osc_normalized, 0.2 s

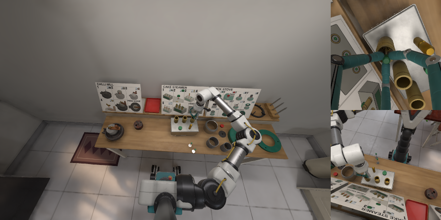R 574 -238 199, 1 0 -100, -55 83 0, 9, tips 0 -10 199, 10 6 199, -10 6 199. Base. Camera 71 -5 1081, 54 3 -84, 5 -100 0

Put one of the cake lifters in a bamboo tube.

[0.000, 0.000, 0.000, 0.000, 0.000, 0.000, 1.00, -0.006, -0.062, 0.018, 0.075, 0.038, 0.033, -0.081, 0.037, 0.037, 0.000, 0.000, 0.000]
